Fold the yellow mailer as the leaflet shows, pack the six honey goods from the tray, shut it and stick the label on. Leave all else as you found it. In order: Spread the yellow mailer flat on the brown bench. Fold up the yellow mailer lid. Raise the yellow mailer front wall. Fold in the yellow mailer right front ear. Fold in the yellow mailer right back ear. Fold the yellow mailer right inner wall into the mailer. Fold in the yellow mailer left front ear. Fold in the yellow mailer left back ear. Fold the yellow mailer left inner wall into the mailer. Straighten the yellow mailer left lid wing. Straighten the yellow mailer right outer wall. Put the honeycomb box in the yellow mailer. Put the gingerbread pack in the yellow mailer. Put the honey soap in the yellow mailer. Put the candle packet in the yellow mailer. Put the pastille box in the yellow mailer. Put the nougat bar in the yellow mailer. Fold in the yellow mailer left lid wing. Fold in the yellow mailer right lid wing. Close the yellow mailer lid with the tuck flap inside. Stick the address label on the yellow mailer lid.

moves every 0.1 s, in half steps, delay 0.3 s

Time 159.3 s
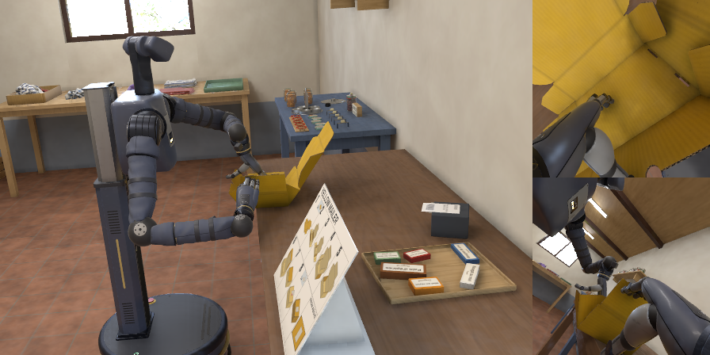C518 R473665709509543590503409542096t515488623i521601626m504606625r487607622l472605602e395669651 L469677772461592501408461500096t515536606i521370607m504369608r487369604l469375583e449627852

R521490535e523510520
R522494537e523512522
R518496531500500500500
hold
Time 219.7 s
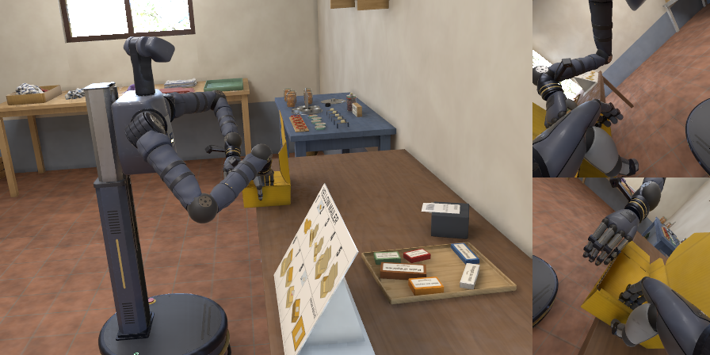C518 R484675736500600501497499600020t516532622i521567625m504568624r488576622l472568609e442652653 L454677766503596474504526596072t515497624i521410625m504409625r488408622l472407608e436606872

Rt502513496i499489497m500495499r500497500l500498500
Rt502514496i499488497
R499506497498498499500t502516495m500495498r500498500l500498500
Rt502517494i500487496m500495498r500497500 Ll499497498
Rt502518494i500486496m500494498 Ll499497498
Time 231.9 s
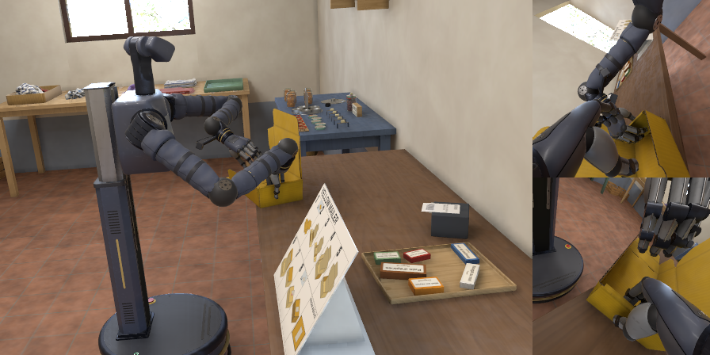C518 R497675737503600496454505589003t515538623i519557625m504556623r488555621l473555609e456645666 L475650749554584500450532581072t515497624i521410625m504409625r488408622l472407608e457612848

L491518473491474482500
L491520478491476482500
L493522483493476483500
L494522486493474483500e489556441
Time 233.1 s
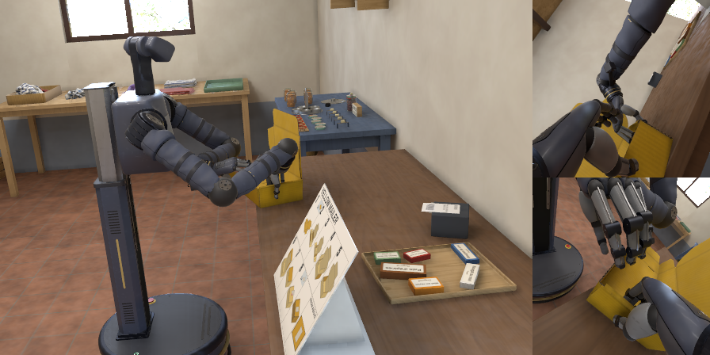C518 R497675737503600496454505589003t515538623i519557625m504556623r488555621l473555609e456645666 L473662740578560519438569537072t515497624i521410625m504409625r488408622l472407608e450651815

L515524496486484482500e461538483
L510514498e478520490
Rt500532483i498481491 L503504499497498496500
hold
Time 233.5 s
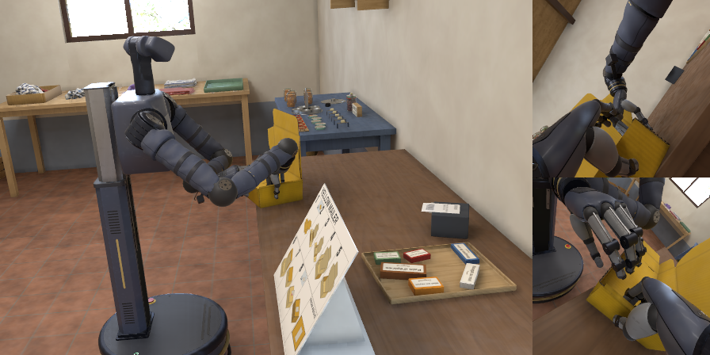C518 R497675737503600496454505589003t516538623i522556625m504556624r488554621l473555609e456645666 L477667739583551524444581520072t515497624i521410625m504409625r488408622l472407608e441660812

hold
Ri497482492
hold
hold
Rt500533483i494485493m500495498
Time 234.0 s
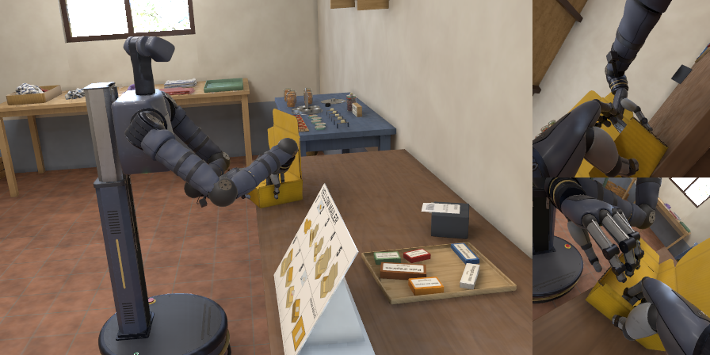C518 R498675737503600496454505589003t516538623i523556625m504556624r488554621l473555609e456645666 L477667739583550524446582519072t515497624i521410625m504409625r488408622l472407608e440661811

hold
Ri495484492r501493496
Ri497481490m500495497
Rt501531485
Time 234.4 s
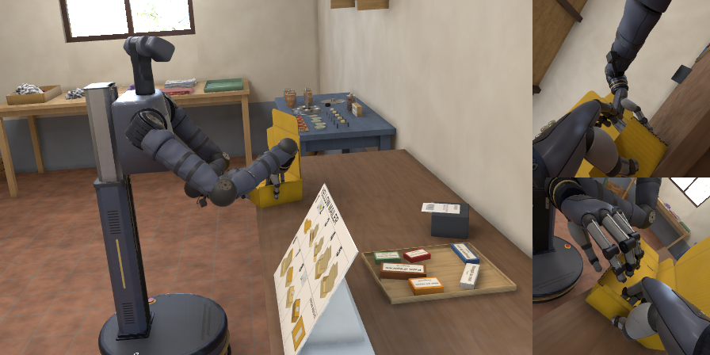C518 R497675737503600496454505589004t515538623i522557625m504556624r488554621l473555609e456645666 L477667739583550524446582519072t515497624i521410625m504409625r488408622l472407608e440661811

Rt499524490i495487495m500497499r501495497 L502504496
Rt497519493i492494498m500500501r500496498 L505508494e488510497
Rt498515494i494495498m500502501r500497499 L505512494e481516498
Rt499512496i498493497r500497498l499501500 L504514497e480516499
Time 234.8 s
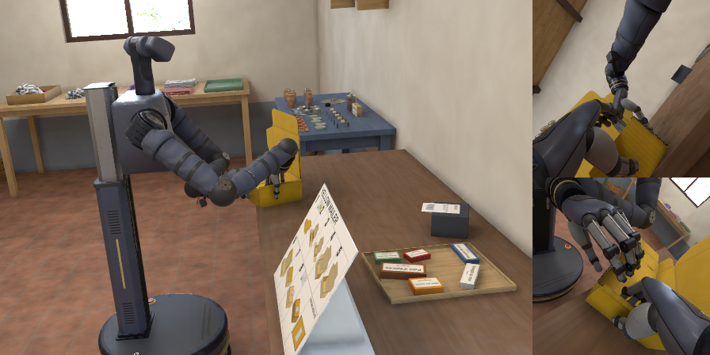C518 R498675737503600496455505589003t517537624i529555624m504555623r488554620l473555609e456645666 L477667739583550524446582519072t515497624i521410625m504409625r488408622l472407608e440661811

Rt500509497 L504514500e482514500
Rt500508498i499494498r501497499 L504516500e481514502
Rt500507497m500501500r501499500 L502512501e486510502
Rt500507498i499496499m500499500
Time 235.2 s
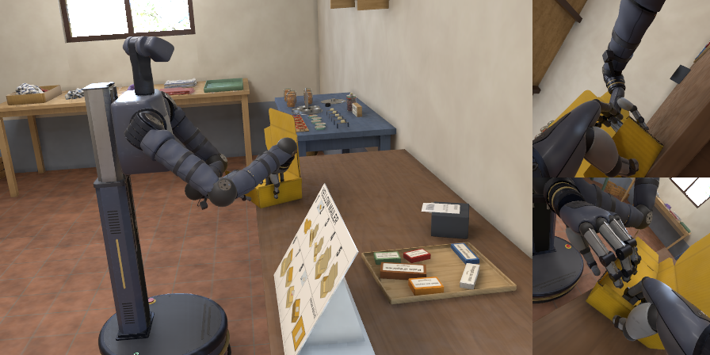C518 R497675737504600496454505589005t515537624i522557625m504558624r487555620l473555609e456645666 L478670737583550524446582519072t515497624i521410625m504409625r488408622l472407608e436664811

L502502501
Rm500499500r500499500
Rt500506498
L502502501
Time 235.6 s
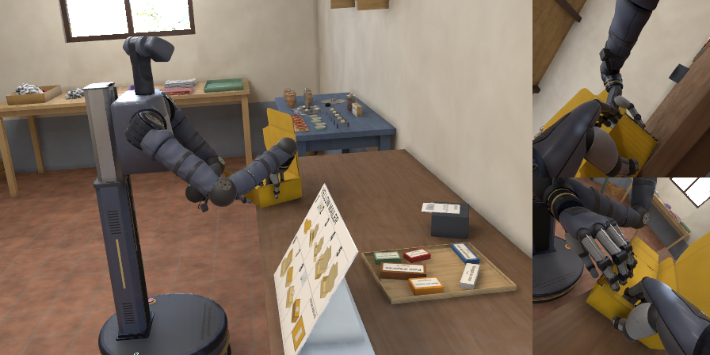C518 R497675737503600496454505589006t515536624i522557625m504558624r488555620l472556609e456645666 L478672737583550524446582519072t515497624i521409625m504409625r488408622l472407608e434665811

Ri499496499 L502506501e487508500
L500508500e479514501
Ri499495499 L500508500e479514501
L503508499e482512500
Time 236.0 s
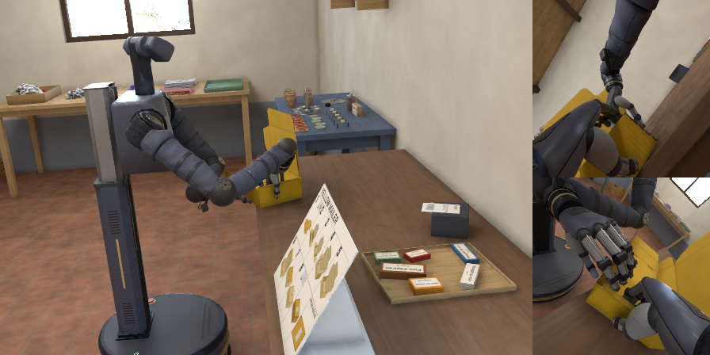C518 R497675737503600496454505589006t515536624i521557625m504557624r488556620l472556609e456645666 L478672737583550524446582519072t515497624i520409625m504409625r488408622l472407608e433666811

Rt501507499 L503512499i502502501e482510500
L504512502501500503500i502503501e487508500
L504508500i503505501
Li503507501
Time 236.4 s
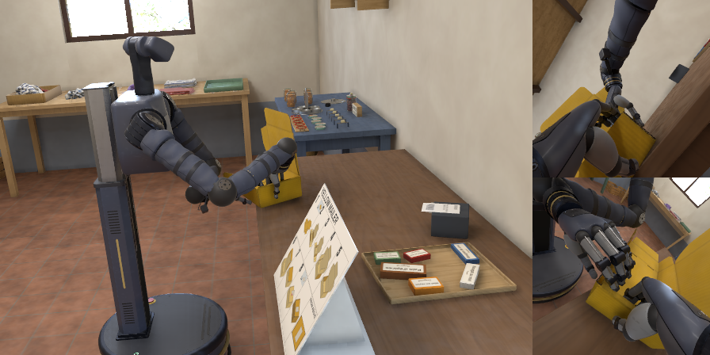C518 R497675737504600496454505589006t515536624i521557625m504557624r488556620l472556609e456645666 L478673737584549524446582518074t515497624i519406625m504409625r488408622l472407608e429669812

L504506500i503508501
Rt501509497i500494498m500498500 Li503508501
Rt503521491i500488495m500495498r500497499 L502486501504502506500i503509501e491504505
Rt505534483i499481492m500492497r500495498l500499500 L499456502506506510500i503510501e488504510
Rt506538479i498478490m501491496r501494497 L490446506511514514500e498498521
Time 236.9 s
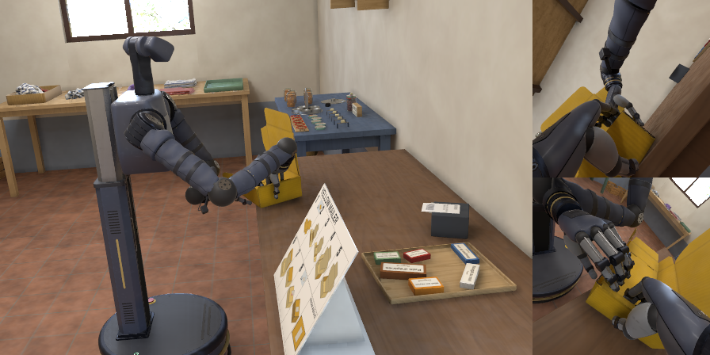C518 R497675737504600496454505589006t515536624i521557625m504557625r488556620l472556609e456645666 L478673738584549524446582518074t515497624i520405625m504409625r488408622l472407608e428669812

R501498503500504500500t506538479m501490496 L476456513515518519500i500498500
R501496503498506499500i497477489m501490495r501494497 L473466514516522521500i499495500
R501498503498506499500l501499500 L481470511516522521500
R502500501501506498500 L488474506516522521500i499497499
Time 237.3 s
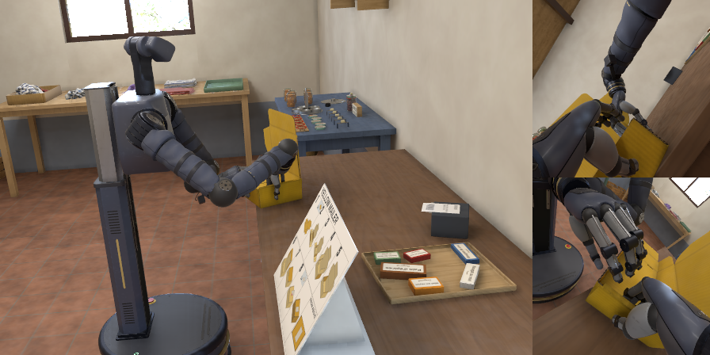C518 R498676737503600496455505589003t516538624i522556625m504556625r488555620l472555609e456645666 L475664739580556521440575529070t515497624i523414626m504409625r488408622l472407608e428669816

R502500501501506498500 L492476503516522521500
R502500501500506500500 L497476505515524520500
R501500503500506500500 L503476508513526520500
R501500503500506500500 L506476512511528519500e531466537
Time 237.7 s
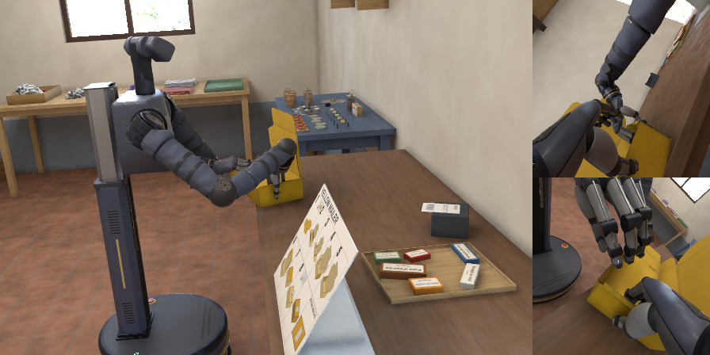C518 R498675738503600495459506591003t516538624i520556625m504556624r488554620l473554609e456645666 L472659740573566515436560548072t515497624i521409625m504409625r488408622l472407608e431666821

R502500501500506500500 L507478517509528518500e531462546
R502500501501506498500 L509480522508528520500e527458551
R501500503501506498500 L510480525508528520500e522454555
L510480529508528520500
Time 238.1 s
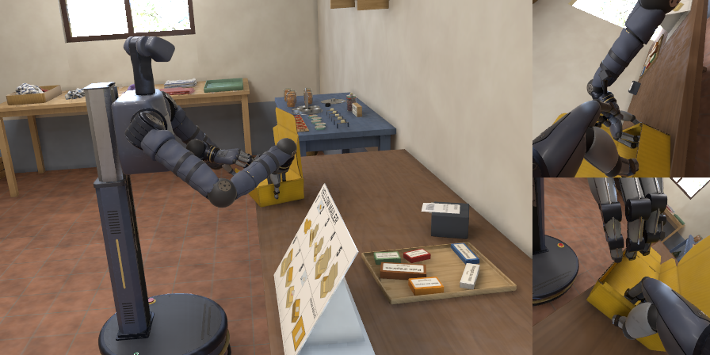C518 R498675738502600495463505593003t516538624i520556625m504556624r488554620l473554609e456645666 L473654742566575508440546566072t515497624i521409625m504409625r488408622l472407608e437659829

L510484534507526521500
L509490540507526523500
L509492545504526524500
L511494554501524525500
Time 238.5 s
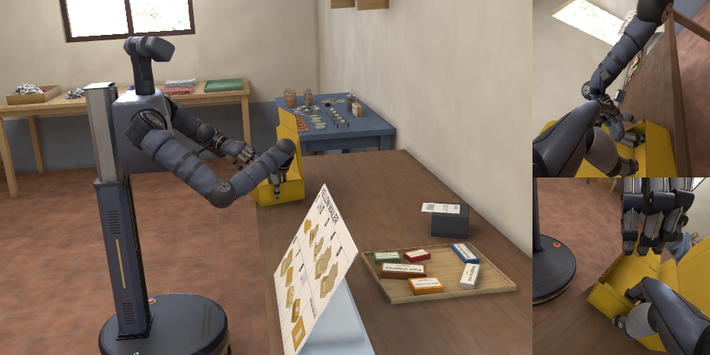C518 R498675738503600496465505594003t516538624i520556625m504556624r488554620l473554609e455646665 L475650748555584500449533580072t515497624i521409625m504409625r488408622l472407608e441649842

L511496563499522526500
L507496577498520528500
L505498591495518529500
L500498596495516529500
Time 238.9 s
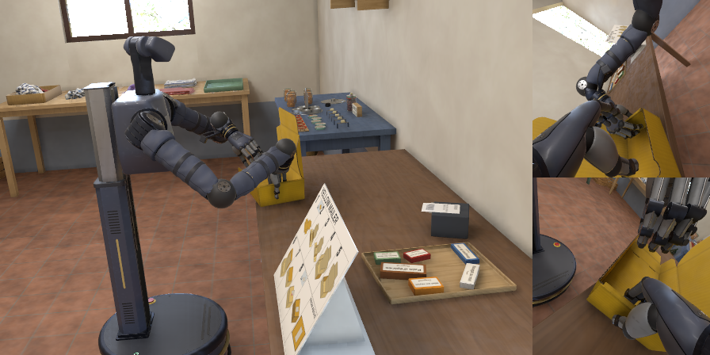C518 R498676738503600496465505594003t516538624i520556625m504556624r488554620l473554609e455646665 L476649761536593493461522589072t515497624i521409625m504409625r488408622l472407608e437636859

L496500596494514526500
L489500592494514526500
L481500589494512526500
L469506578495506520500
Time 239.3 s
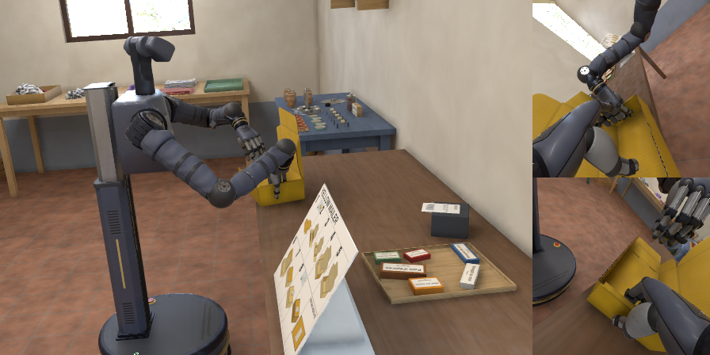C518 R498676738503600496465505594003t516538624i520556625m504556624r488554620l473554609e455646665 L476649779519597487467519593072t515497624i521409625m504409625r488408622l472407608e422624876

L454514567497496510500
R498498499 L439524557499492502500
L426532551498490499500
L443524535497492501500
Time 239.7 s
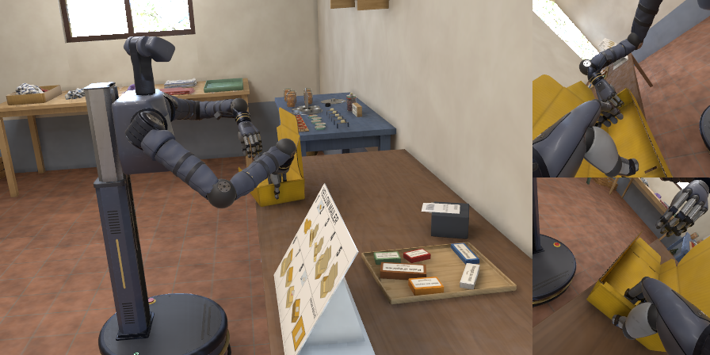C518 R498676738503600496465505594003t516538624i520556625m504556624r488554620l473554609e455646665 L469650796506598482468518593072t515497624i521409625m504409625r488408622l472407608e406615884

L475510515
hold
L503502499502500501500
Rt505537479i499476488r500496498
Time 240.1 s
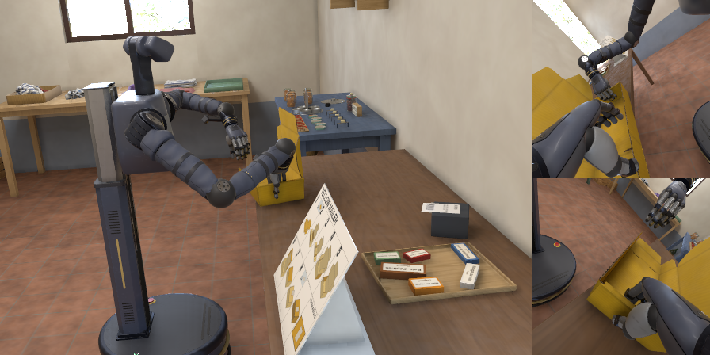C518 R498675738503600496465505594003t516538624i520557625m504556624r488554620l473554609e455646665 L458654804507598481463520591072t515497624i521409625m504409625r488408622l472407608e390603888

hold
hold
hold
hold
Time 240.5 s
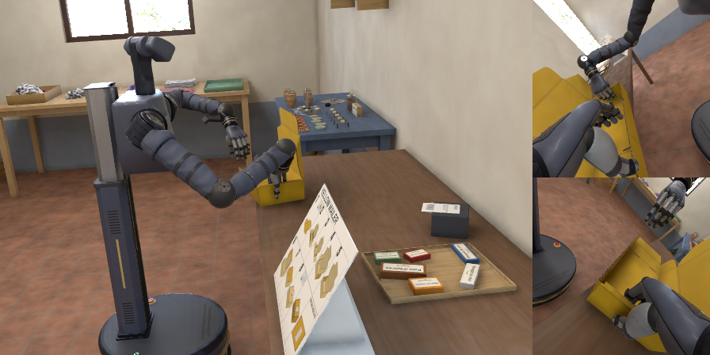C518 R498675738503600496465505594003t516538624i522556625m504556624r488554620l473554609e455646665 L458655804507598482463519591072t515497624i521409625m504409625r488408622l472407608e390603888

R500502500t502526488i498484493m500494497r500498499
R500504500t500506498i499496499m500499499r500499500
Rt500499500i500501500m500501500r500501500l500501500
Rt500498500i500502500m500502500r500503500l500503500
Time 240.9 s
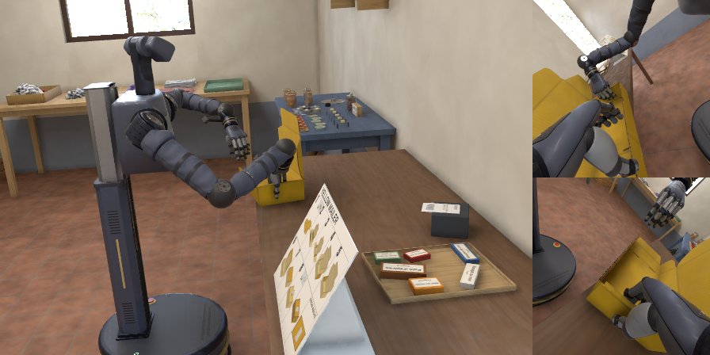C518 R498676738503600496465505594003t517538624i522557625m504556624r488554620l473554609e455646665 L458655804507598482463519591072t515497624i521409625m504409625r488408622l472407608e391603888

Rt500497500i500503500m500504500r500504500l500504500
Rt500495500i500505500m500506500r500506500l500507500
Rt499487499i500513499m500512500r500511501l499512501
Rt499490500i499510500m500509501r500511501
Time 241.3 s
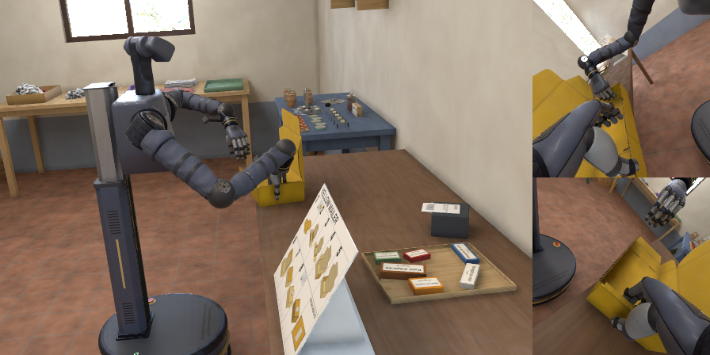C518 R498676738503600496465505594009t517534624i522559626m504558625r488557620l474557609e455646665 L459655804507598482463519591072t515497624i521409625m504409625r488408622l472407608e391603888

Rm500506501r500508501l499509500
Ri499501500r500504501l500506500
R500496500t499497500i500502500m500504500r500505501l500507500 L497500501
R500474500499502502500t499489500i500511500m500512500r500512501l500511500 L483502512
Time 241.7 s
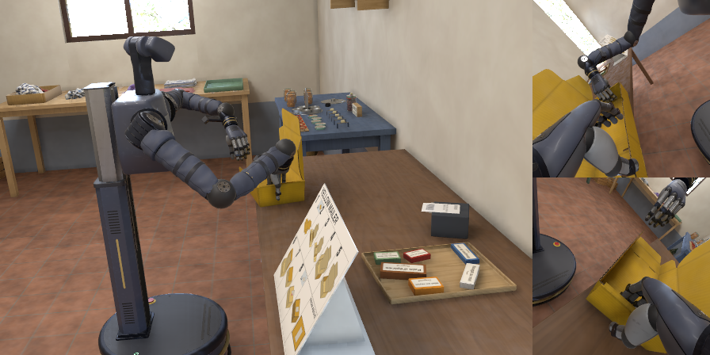C518 R498676738503600496465505594031t516524624i522570626m504569625r488569621l473569610e455646665 L458655804507598482463519591072t515497624i521409625m504409625r488408622l472407608e391603888

R498452499501502503500t499481500i500519500m500518500r500518500l500518499 L469504523501502498500
R497440501502502501500t500478500i500522500m500522500r500518501l500520497 L463504526
R496440503502502501500m500516500r500516499 L464506525503502499500
R498446513501504503500l500507497 L468510525503502499500
